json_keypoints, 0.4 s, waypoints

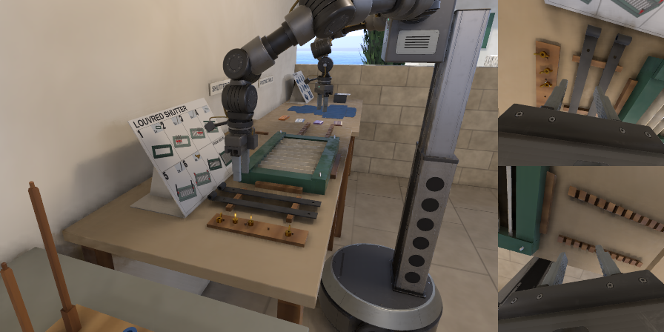R 371 -198 157, 0 0 -100, 53 -85 0, 54. L 483 621 115, -1 0 -100, 0 -100 0, 50. Base. Camera 189 1357 446, 32 -87 -37, -94 -34 0
{"right": {"points": [371.3, -198.2, 277.5, 351.8, -166.5, 157.5, 391.1, -229.4, 157.4]}, "left": {"points": [484.0, 621.0, 234.8, 483.0, 586.0, 114.8, 483.3, 656.0, 114.8]}, "base": [0.0, 0.0, 0.000]}

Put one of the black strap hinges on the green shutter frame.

{"right": {"points": [371.6, -198.5, 277.3, 352.2, -166.9, 157.3, 391.4, -229.7, 157.3]}, "left": {"points": [433.7, 617.5, 159.7, 433.7, 582.9, 39.6, 433.8, 652.9, 39.9]}}
